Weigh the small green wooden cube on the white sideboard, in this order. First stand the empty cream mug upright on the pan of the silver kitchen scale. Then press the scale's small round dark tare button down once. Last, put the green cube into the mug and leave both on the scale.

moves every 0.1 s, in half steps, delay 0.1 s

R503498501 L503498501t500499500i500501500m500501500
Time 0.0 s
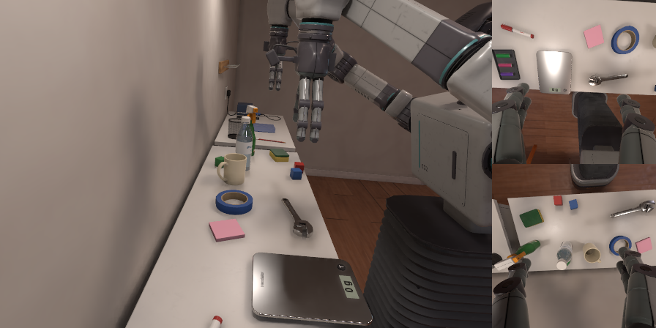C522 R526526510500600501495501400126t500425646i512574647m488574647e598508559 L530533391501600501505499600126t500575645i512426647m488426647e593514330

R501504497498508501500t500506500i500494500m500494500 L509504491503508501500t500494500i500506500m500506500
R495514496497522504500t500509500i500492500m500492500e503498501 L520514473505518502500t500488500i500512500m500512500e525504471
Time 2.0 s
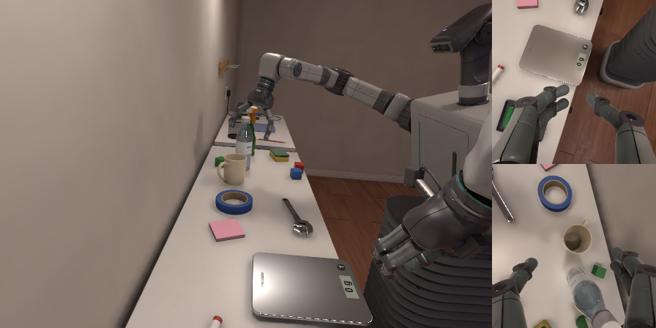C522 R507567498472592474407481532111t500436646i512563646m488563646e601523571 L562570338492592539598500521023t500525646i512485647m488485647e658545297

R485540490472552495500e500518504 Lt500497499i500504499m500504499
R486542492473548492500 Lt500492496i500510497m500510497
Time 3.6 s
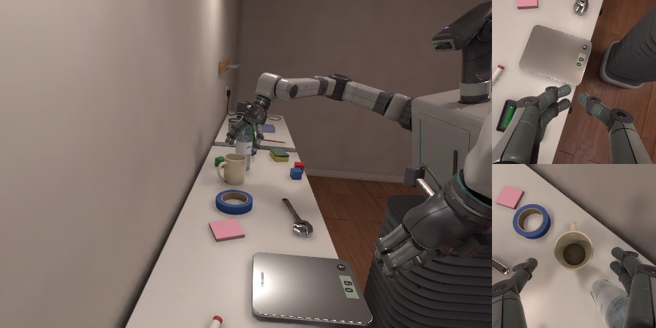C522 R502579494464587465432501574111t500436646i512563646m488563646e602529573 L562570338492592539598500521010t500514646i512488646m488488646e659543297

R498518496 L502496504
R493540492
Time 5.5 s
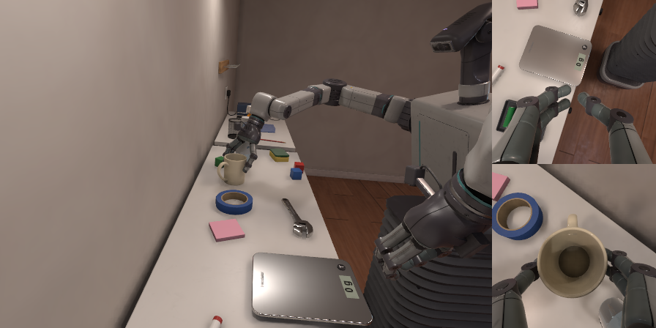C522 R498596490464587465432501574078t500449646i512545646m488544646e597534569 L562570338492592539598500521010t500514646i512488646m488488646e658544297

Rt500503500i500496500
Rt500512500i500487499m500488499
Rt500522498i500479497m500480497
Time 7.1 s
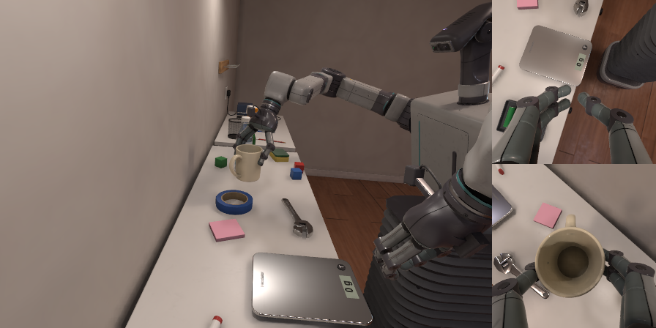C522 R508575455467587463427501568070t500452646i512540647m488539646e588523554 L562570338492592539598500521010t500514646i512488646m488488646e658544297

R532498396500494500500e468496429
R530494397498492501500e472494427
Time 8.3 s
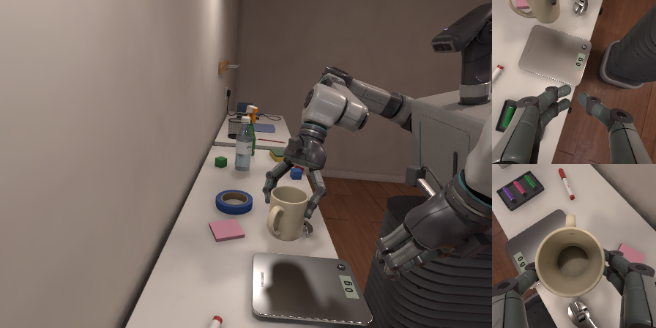C522 R529577387473587459418502557070t500452646i512540647m488539646e577521503 L563570338492592539598500521010t500514646i512488646m488488646e658545297

R533528414499494503500e514526413
R525544437498496501500e512534430
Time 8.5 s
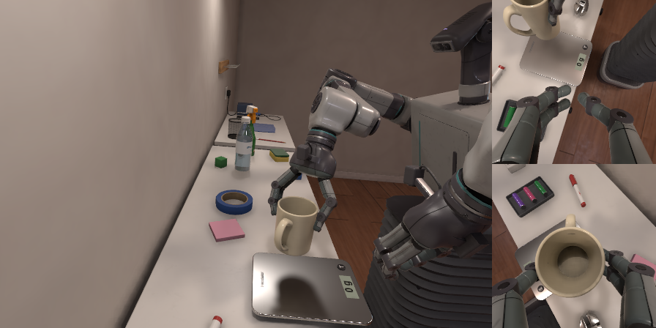C522 R532578375474587458417501555070t500452646i512540647m488539646e578522493 L562570338492592539598500521010t500514646i512488646m488488646e658544297

R511552469e504536461
R502536492e500522484
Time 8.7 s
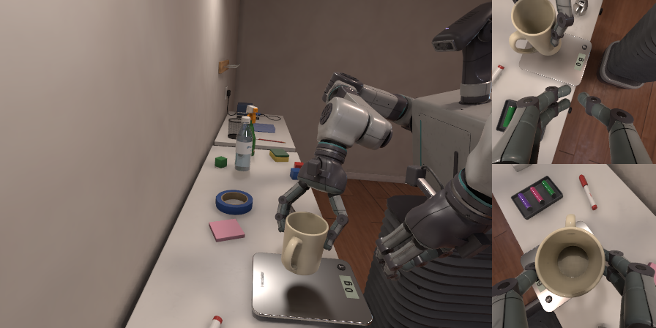C522 R535583368474587458416501554070t500452646i512540647m488539646e579525486 L563570338492592539598500521010t500514646i512488646m488488646e658544297

R502522504
R502502504
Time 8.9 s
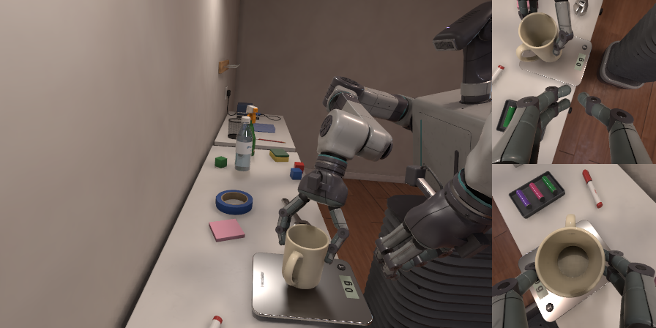C522 R535588366474587458416501554070t500452646i512540647m488539646e579527484 L562570338492592539598500521010t500514646i512488646m488488646e658543297

hold
hold
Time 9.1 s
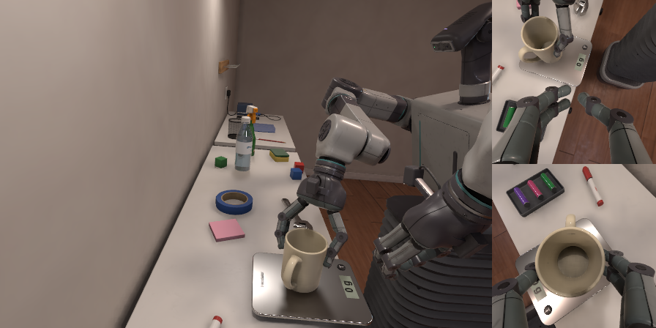C522 R535588366474587457416502554070t500452646i512540647m488539646e579528484 L562570338492592539598500521010t500514646i512488646m488488646e658544297

hold
hold
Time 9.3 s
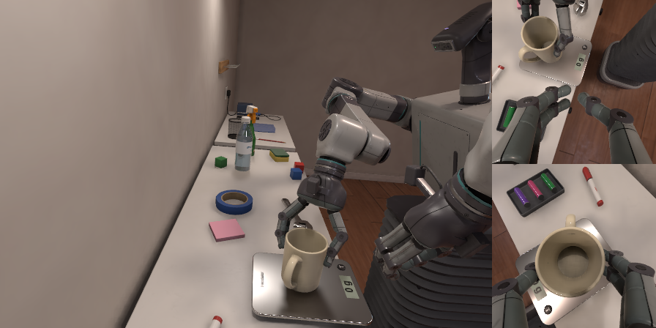C522 R535588366474587457416501554070t500452646i512540647m488539646e579528484 L562570338492592539598500521010t500514646i512488646m488488646e658544297

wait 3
R503496505
R503500505
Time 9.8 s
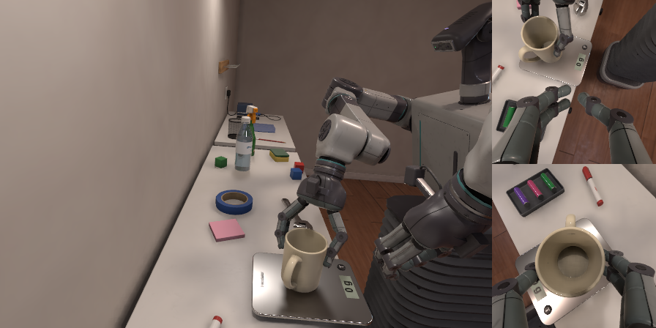C522 R535588366474587457416502554070t500452646i512540647m488539646e579528484 L562570338492592539598500521010t500514646i512488646m488488646e658544297

R502504504
R503504501
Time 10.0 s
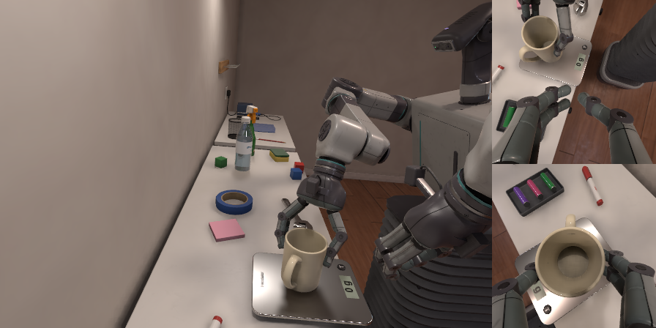C522 R535589366474587457416501554070t500452646i512540647m488539646e579528485 L562570338492592539598500521010t500514646i512488646m488488646e658544297

R503504501
R504502503
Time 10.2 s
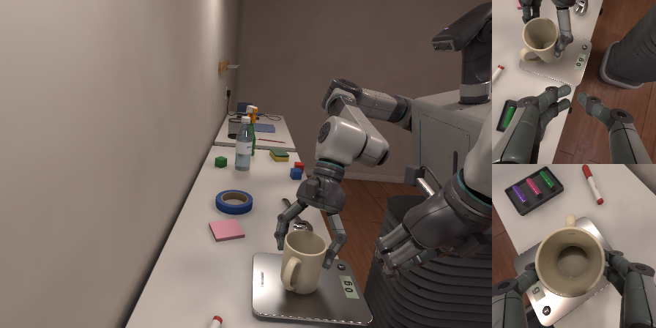C522 R535590366474587457416502554070t500452646i512540647m488539646e579529485 L562570338492592539598500521010t500514646i512488646m488488646e658544297

R502502504
R502504504
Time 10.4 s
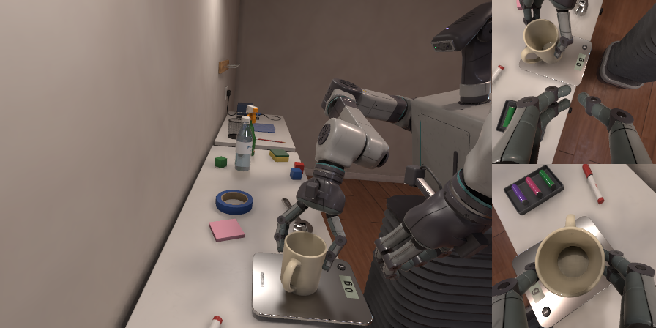C522 R535591366474587457416501554070t500452646i512540647m488539646e579529485 L562570338492592539598500521010t500514646i512488646m488488646e658544297

hold
R504494503
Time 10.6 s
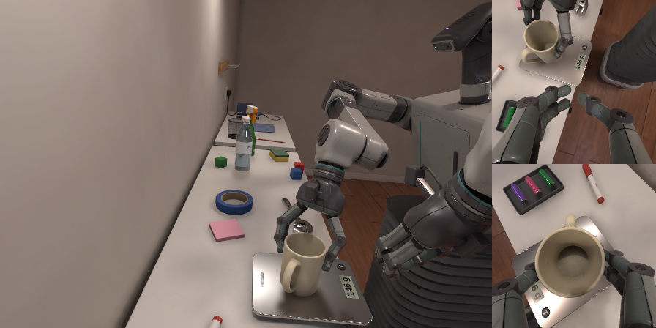C522 R535591366474587457416501554070t500452646i512540647m488539646e579529485 L562570338492592539598500521010t500514646i512488646m488488646e658544297

hold
hold
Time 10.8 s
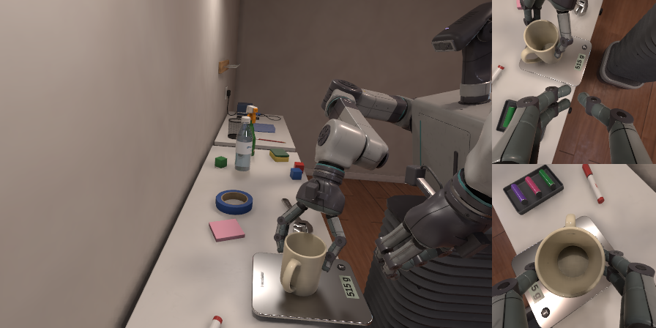C522 R535591366474587457416501554070t500452646i512540647m488539646e579529485 L562570338492592539598500521010t500514646i512488646m488488646e658544297

hold
hold
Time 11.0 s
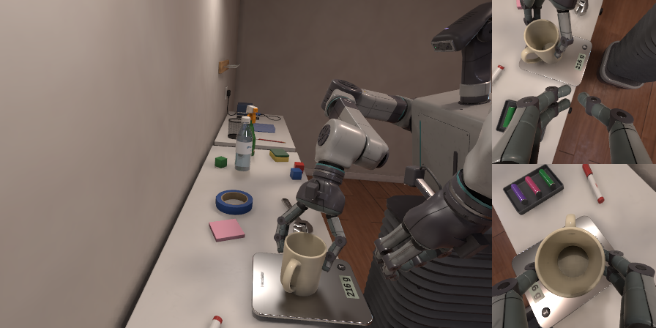C522 R535591366474587457416501554070t500452646i512540647m488539646e579529485 L562570338492592539598500521010t500514646i512488646m488488646e658544297

hold
R502496504t500521498i500484498m500483498
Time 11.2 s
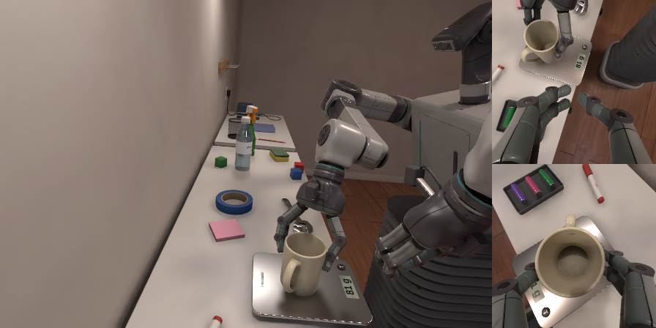C522 R535591366474587457416501554070t500452646i512540647m488539646e579529485 L562570338492592539598500521010t500514646i512488646m488488646e658544297

Rt500507500i500494500m500494500
Rt500499500i500501500m500501500
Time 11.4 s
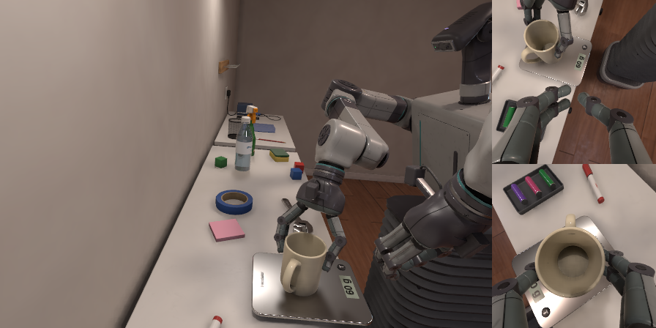C522 R535591366474587457416501554070t500452646i512540647m488539646e579529485 L562570338492592539598500521010t500514646i512488646m488488646e658544297

Rt500499500i500501500m500501500
R503498501t500498500i500502500m500502500
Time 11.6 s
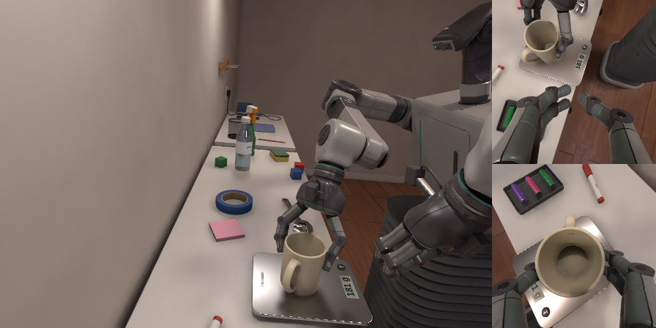C522 R535591366474587457416501554073t500451646i512541647m488540647e579529485 L562570338492592539598500521010t500514646i512488646m488488646e658544297

Rt500498500i500502500m500502500
Rt500495500i500507500m500507500
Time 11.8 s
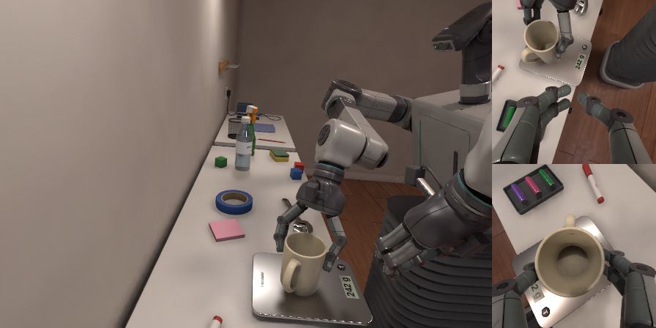C522 R535591366474587457416501554075t500449646i512542647m488541647e579529485 L562570338492592539598500521010t500514646i512488646m488488646e658544297

Rt500490500i500514500m500515500
Rt500488500i500516500m500517500
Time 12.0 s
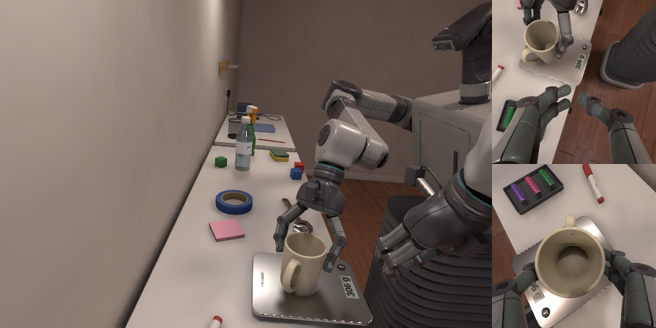C522 R535591366474587457416501554079t500448646i512544647m488543647e579529485 L562570338492592539598500521010t500514646i512488646m488488646e658544297

Rt500493500
Rt500498500
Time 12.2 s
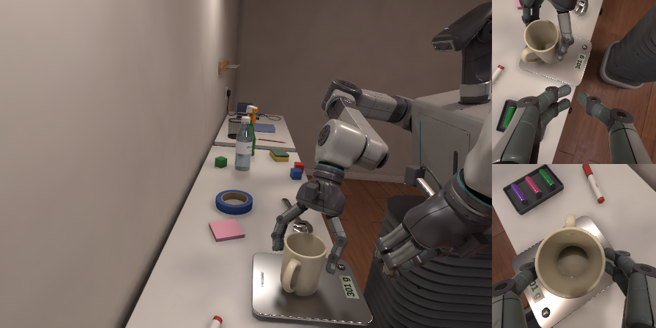C522 R535591366474587457416502554096t500441646i512554647m488553647e579529485 L562570338492592539598500521010t500514646i512488646m488488646e658544297

R502496504t500501500
hold
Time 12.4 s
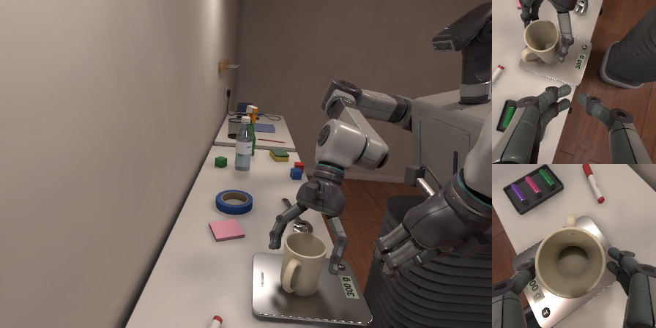C522 R535591366474587457416502554104t500438646i512559647m488559647e579529485 L562570338492592539598500521010t500514646i512488646m488488646e658544297

hold
R505492504
R509476513
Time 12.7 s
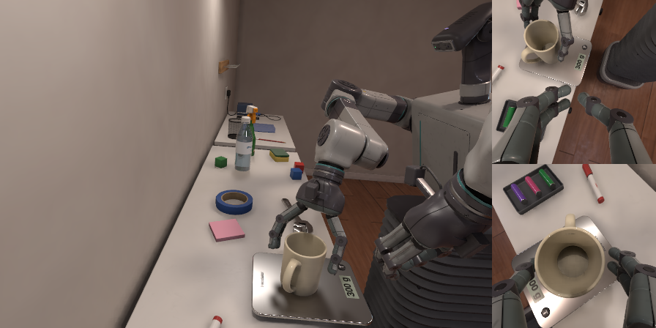C522 R535591366474587457416502554103t500439646i512559647m488559647e579529485 L562570338492592539598500521010t500514646i512488646m488488646e658544297

R513454525 L502496504
R521430534 L503500514500502500500
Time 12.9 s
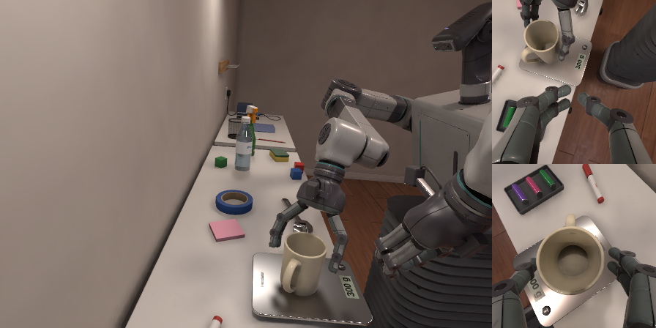C522 R535590367474587457416502554103t500439646i512559647m488559647e579528486 L562570338492592539598500521010t500514646i512488646m488488646e658544297

R520414541e500456538 L504504528500504500500
R502422563501506497500e499460548 L505510543500506500500
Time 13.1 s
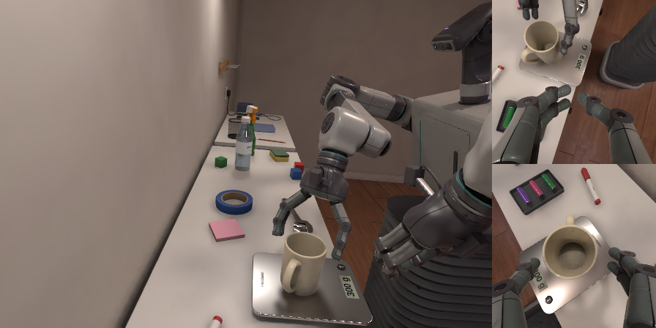C522 R537583370474586457416501554103t500439646i512559647m488559647e578525490 L562570339492592539598500520010t500514646i512488646m488488646e658544297

R480438581500514491500e496472559 L505512552498508501500
R462464593500520487500e493490563 L503518560498510501500
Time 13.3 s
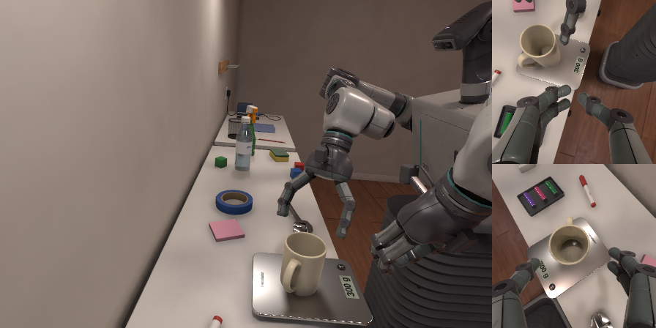C522 R538574376474587457416502555103t500439646i512559647m488559647e578520496 L563571343493592540598500518010t500514646i512488646m488488646e658543297

R452478597501522486500e494498560 L501520565500512500500
R451486597502522487500e497500557 L504518566500512500500
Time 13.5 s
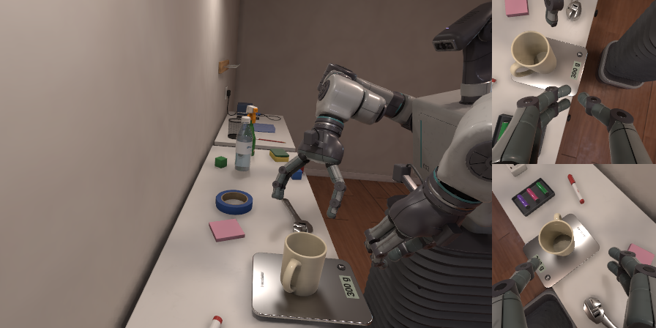C522 R534571386475588459421506561103t500439646i512559647m488559647e578518503 L563573349494592539599500515010t500514646i512488646m488488646e656543297

R452492597502522487500e498504556 L507518567500512500500
R451490595500524488500e501502552 L507516567501512502500
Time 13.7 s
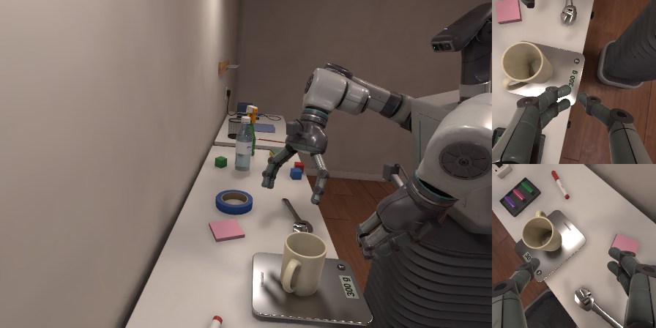C522 R530570393476589461425508565103t500439646i512559647m488559647e577518510 L563575354496592539599500512010t500514646i512488646m488488646e653543297

R451494597500524488500e502506549 L509522568500510500500
R447496599500524488500e502508546 L509526566500510500500
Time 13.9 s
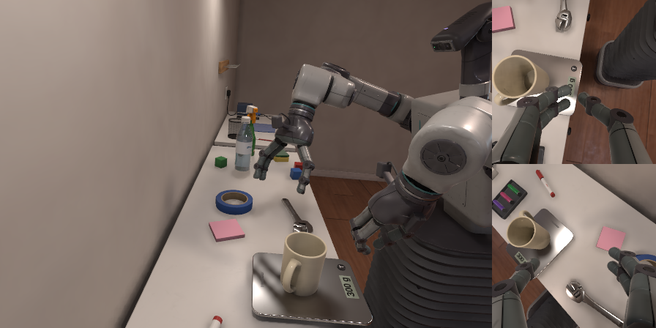C522 R523569405476590463432512573103t500439646i512559647m488559647e577518516 L564578362497592539600500506010t500514646i512488646m488488646e651542297

R448492597500524488500e504506541 L505526563500510500500
R449494598500524488500e503508539 L507534560502510499500
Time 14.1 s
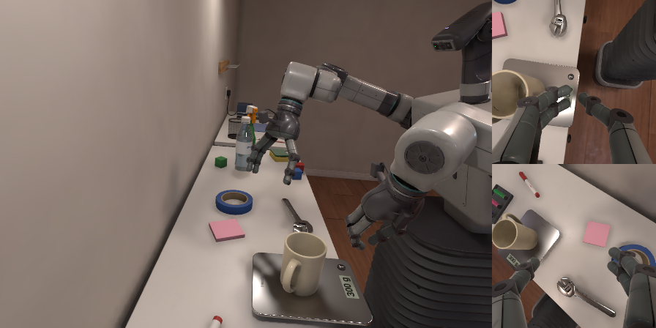C522 R518569415477591465439515578103t500439646i512559647m488559647e578518522 L564581369499592539600500503010t500514646i512488646m488488646e648541297

R449492598501524490500e503506535 L506540553502510499500
R451492597501524490500e505504529 L504544541501508502500
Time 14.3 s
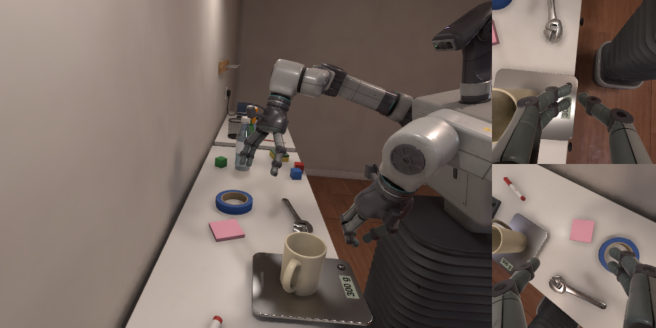C522 R512569426478592467447517583103t500439646i512559647m488559647e578519527 L565585375501592540600499499010t500514646i512488646m488488646e644541298

R453490594501524490500 L502548529
R458490586501522490500 L502544517501502502500
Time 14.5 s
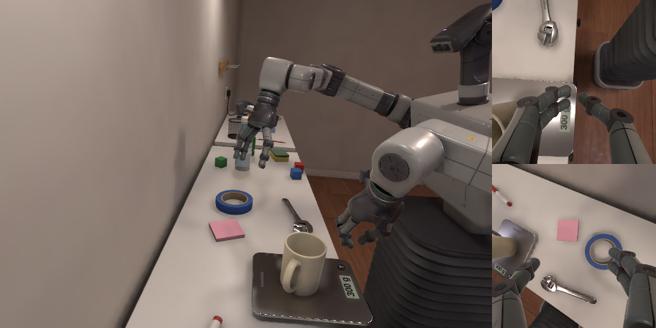C522 R507569436479593470456519588103t500439646i512559647m488559647e579519531 L565590380502592540600499496010t500514646i512488646m488488646e642541298

R461498583502522492500 L504540507
R467498568502518495500 L501530502
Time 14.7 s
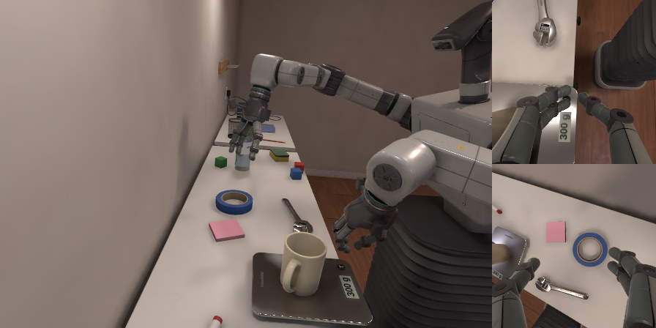C522 R503567443480593471462520590103t500439646i512559647m488559647e580519533 L565593381502592540600500495010t500514646i512488646m488488646e641541298

R477496549503512496500 L500520500
R489496526501506497500 L503510501
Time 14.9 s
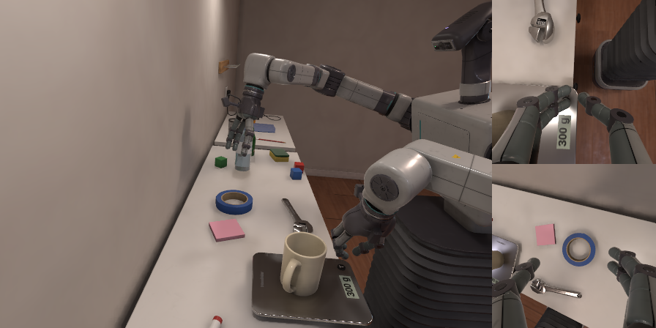C522 R498568453480594473470520593103t500439646i512559647m488559647e580520535 L565598382502592540600500495010t500514646i512488646m488488646e641542298

hold
hold
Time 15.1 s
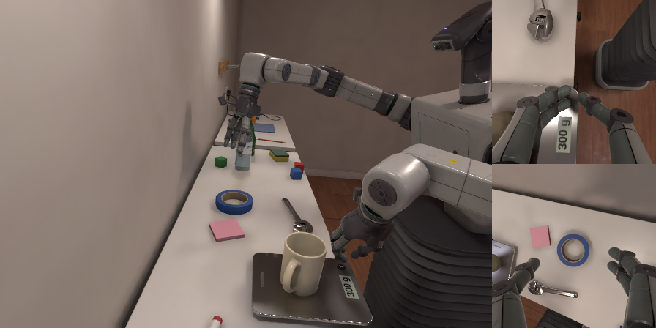C522 R496568456481595474473520594103t500439646i512559647m488559647e580520536 L565600382502592540600500495010t500514646i512488646m488488646e641542298

hold
hold
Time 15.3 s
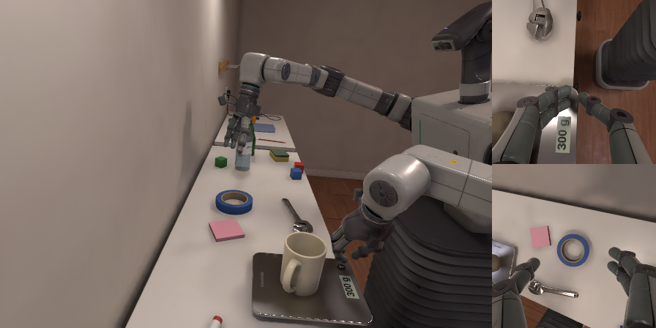C522 R496568456481595474473520594103t500439646i512559647m488559647e580520536 L565600382502592540600500495010t500514646i512488646m488488646e641542298

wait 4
L501498502
L501500502
L500504500
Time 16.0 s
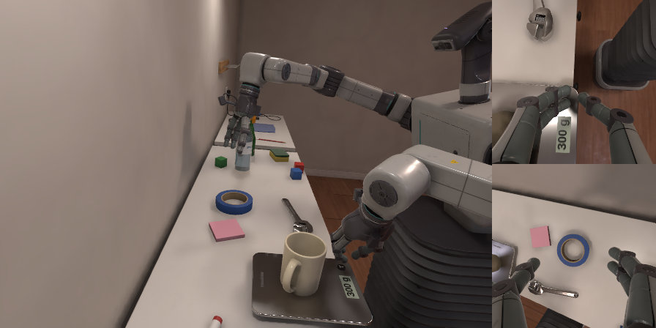C522 R496568456481595474473520594103t500439646i512559647m488559647e580520536 L565600382502592540600500495010t500514646i512488646m488488646e641542298

L500504500
L500504500
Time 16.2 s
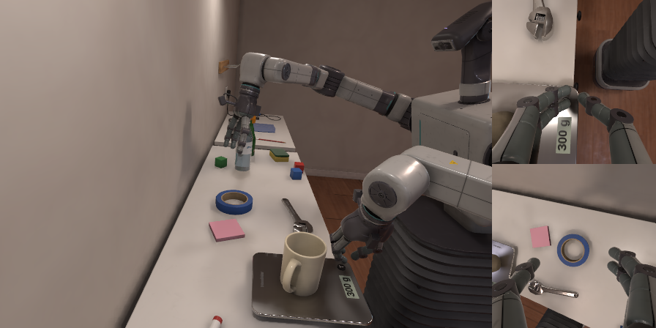C522 R496568456481595474473520594103t500439646i512559647m488559647e580520536 L565601382502592540600500495010t500514646i512488646m488488646e641542298

L501504502
L501504502
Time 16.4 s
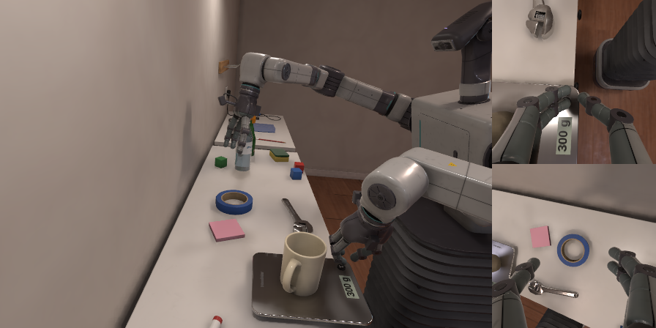C522 R496568456481595474473520594103t500439646i512559647m488559647e580520536 L565602381502592540600500495010t500514646i512488646m488488646e641542298

L501504502
L501504502
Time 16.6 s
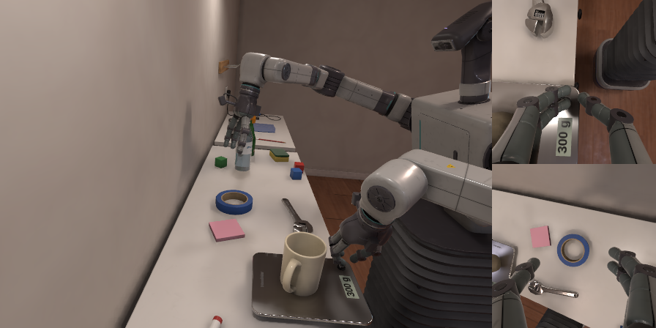C522 R496568456481595474473520594103t500439646i512559647m488559647e580520536 L565602381502592540600500495010t500514646i512488646m488488646e641542298

L503506501
L503502501m500498501
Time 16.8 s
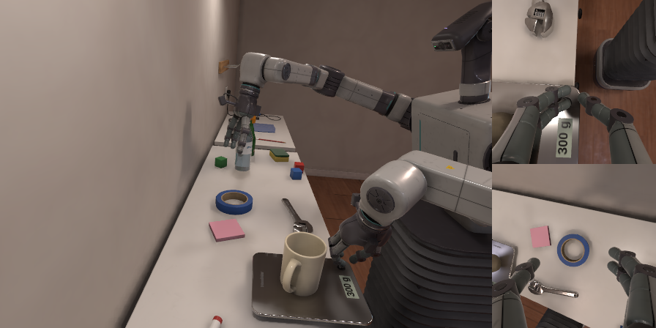C522 R496568456481595474473520594103t500439646i512559647m488559647e580520536 L565603382502592540600500495010t500514646i512488646m488488646e640542298

L503496501
hold
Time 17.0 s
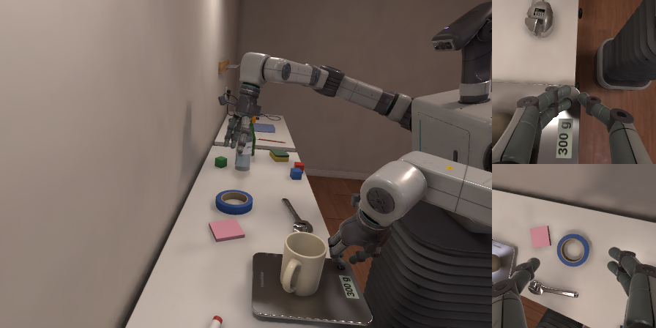C522 R496568456481595474473520594103t500439646i512559647m488559647e580520536 L565603382502592540600500495009t500514646i512488646m488488646e641542298

hold
Lm500497501
hold
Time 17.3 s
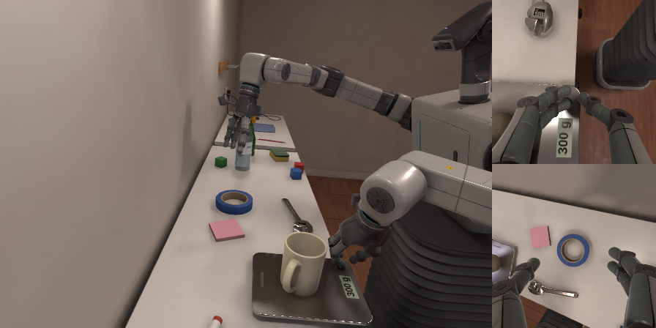C522 R496568456481595474473520594103t500439646i512559647m488559647e580521535 L565603381502592540600500495010t500514646i512488646m488488646e641542298

hold
L503480501
L504464503
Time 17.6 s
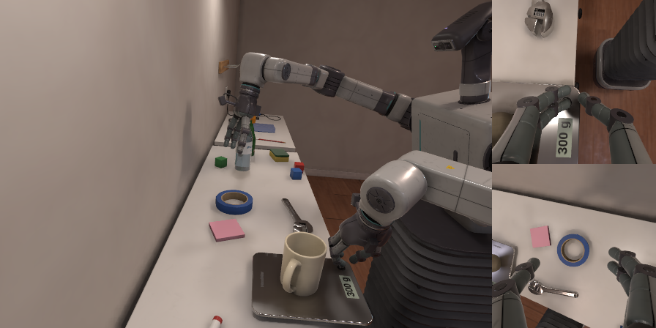C522 R496568456481595474473520594103t500439646i512559647m488559647e580520535 L565603381502592540600500495010t500514646i512488646m488488646e641542298

L504470503
L504484503m500501500
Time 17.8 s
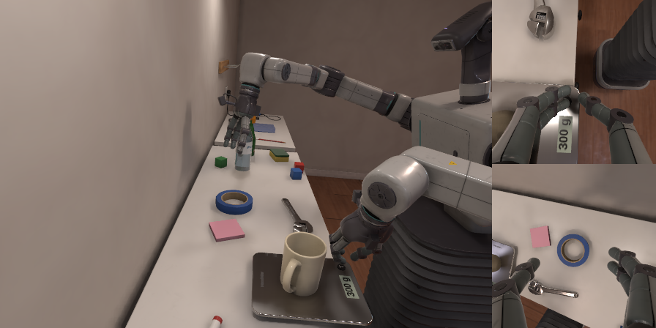C522 R496568456481595474473520594103t500439646i512559647m488559647e580520535 L565600381502592540600500495011t500514646i512488646m488486647e641542298

hold
hold
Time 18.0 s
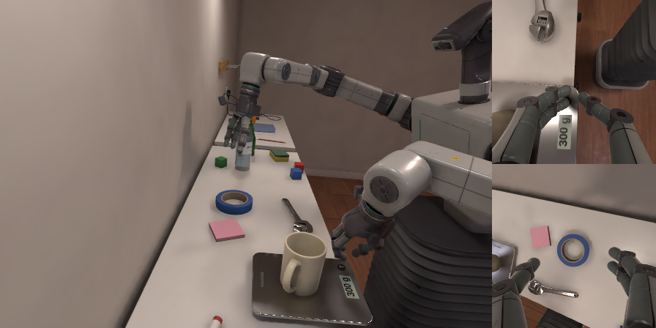C522 R496568456481595474473520594103t500439646i512559647m488559647e580520536 L565598381502592540600500495011t500514646i512488646m488486647e641542298

R495498521499504498500t500503500i500498500m500498500 L501476502
R489500542501510497500t500509500i500493500m500492500 L501452497
